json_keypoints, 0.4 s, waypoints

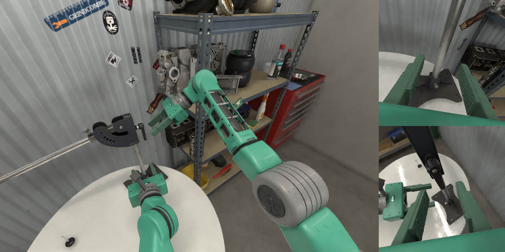R 674 -244 276, 30 76 -58, 93 -36 0, 45. L 646 -167 141, 92 -28 -26, -29 -96 0, 56. Base. Camera 264 -58 623, 58 -53 -61, -67 -74 0
{"right": {"points": [638.1, -335.3, 344.9, 643.1, -231.9, 275.9, 704.0, -255.7, 275.7]}, "left": {"points": [534.7, -133.2, 172.0, 634.7, -203.2, 141.1, 656.7, -130.5, 141.2]}, "base": [0.0, 0.0, 0.000]}

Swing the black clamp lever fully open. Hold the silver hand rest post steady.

{"right": {"points": [651.1, -297.3, 311.8, 663.0, -196.2, 243.4, 710.0, -214.3, 243.3]}, "left": {"points": [601.3, -152.2, 149.0, 703.9, -213.5, 118.1, 720.7, -158.1, 118.2]}, "base": [0.0, -0.1, 0.000]}
